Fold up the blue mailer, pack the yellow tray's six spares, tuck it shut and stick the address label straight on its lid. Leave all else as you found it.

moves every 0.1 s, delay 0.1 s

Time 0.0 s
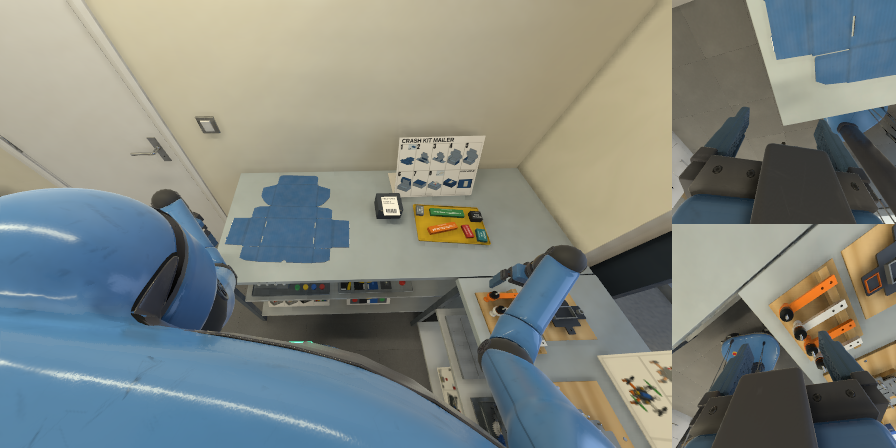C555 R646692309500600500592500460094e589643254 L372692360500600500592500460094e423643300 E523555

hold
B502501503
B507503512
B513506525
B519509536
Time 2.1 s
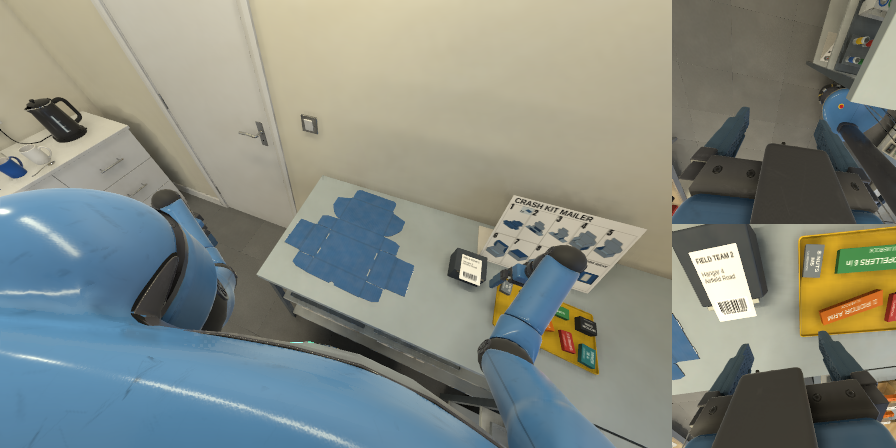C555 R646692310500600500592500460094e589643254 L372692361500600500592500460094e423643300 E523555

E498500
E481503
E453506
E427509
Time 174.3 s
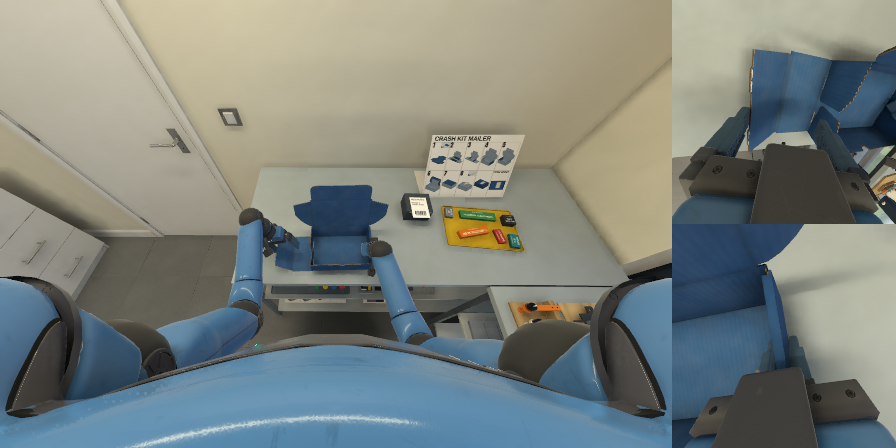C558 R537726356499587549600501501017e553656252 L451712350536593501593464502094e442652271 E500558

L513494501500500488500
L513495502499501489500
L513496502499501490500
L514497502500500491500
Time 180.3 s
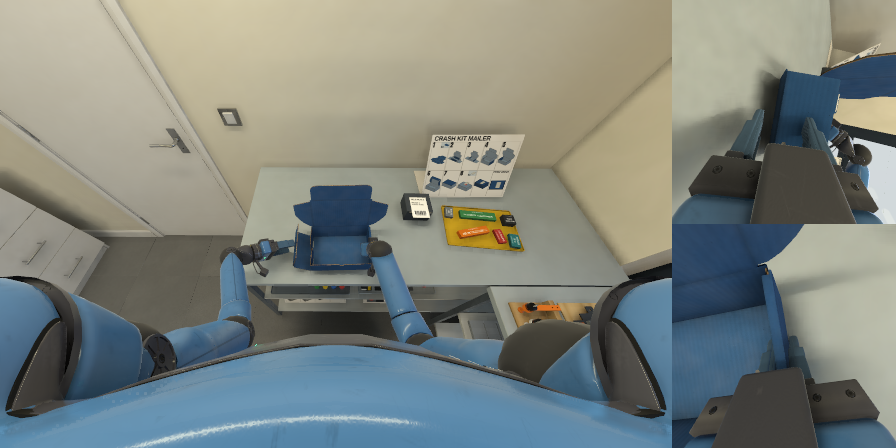C558 R537726356499587549600501501017e552656251 L455713352579546540550413501056e439654262 E500558

L513496503499502500500
L513497503499502500500
L514497503498502500500
L515498502498502501500
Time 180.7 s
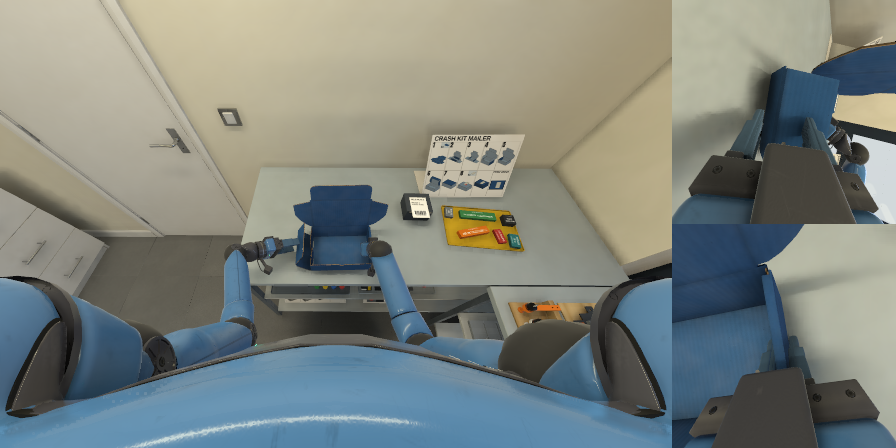C558 R537726356499587549600501501017e552656252 L461711353580547537550413501056e440655262 E500558

L515498502499502501500
L514499502499502501500
L514500502498502502500
L513500502498502503500
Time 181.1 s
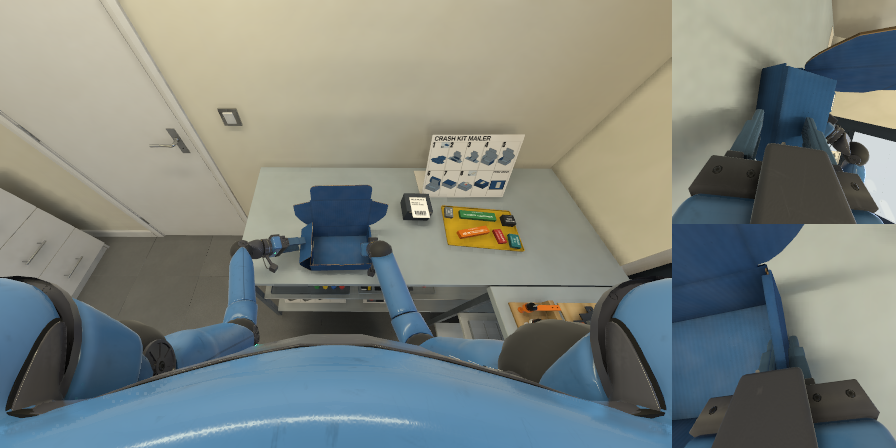C558 R537726356499587549600501501017e552656251 L467710353580548534551414501056e441655261 E500558

L513500502499502504500
L513501502499502505500
L514502502498502507500
L513502502498502507500
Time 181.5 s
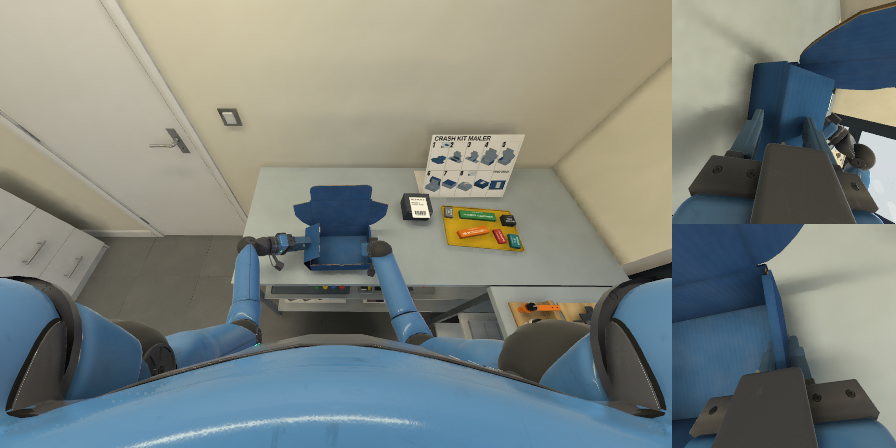C558 R537726356499587549600501501017e552656251 L472709353578554531557418501056e443655260 E500558

L511501502499502506500
L508501502499501505500
L506502502499501503500
hold
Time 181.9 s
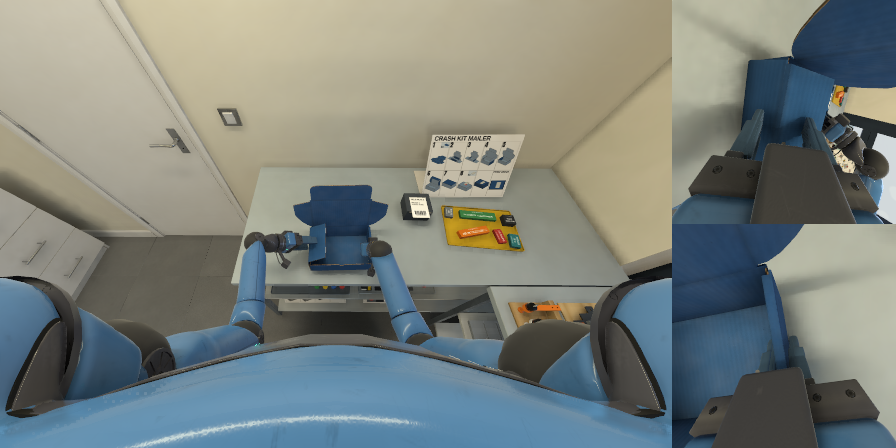C558 R537726356499587549600501501017e552656251 L477709353574561529564423501056e444655260 E500558

hold
hold
L501502502500500502500
L501502503500500505500
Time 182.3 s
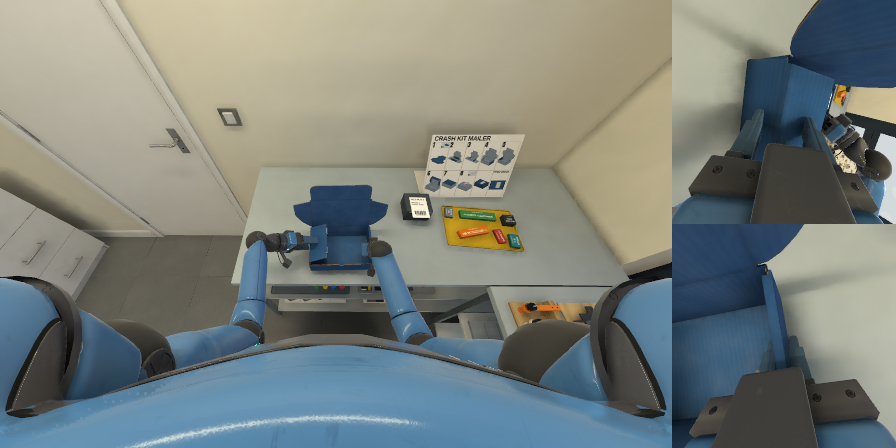C558 R537726356499587549600501501017e552656251 L477709353573562528565424501056e444655260 E500558

L502503503500499508500
L503504503501499510500
L504504503501499512500
L504504503501499513500
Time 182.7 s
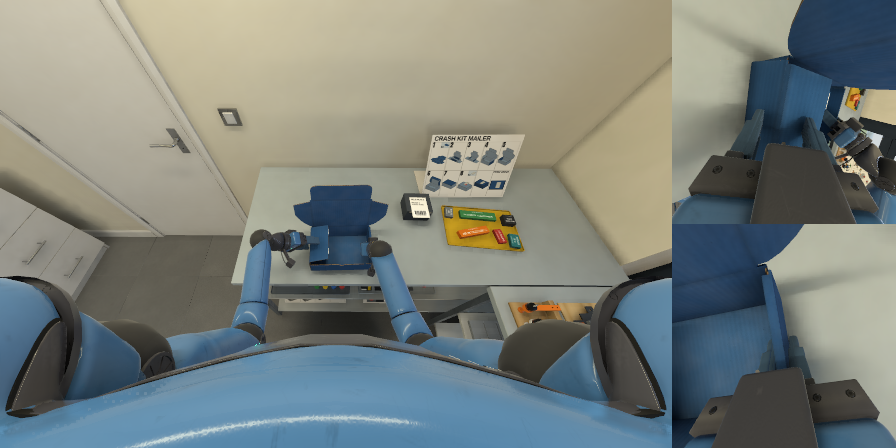C558 R537726356499587549600501501017e552656252 L478710353563572530575434501056e445656257 E500558

L504504504501499513500
L504504504501499513500
L503504503500499513500
L503504503500499513500
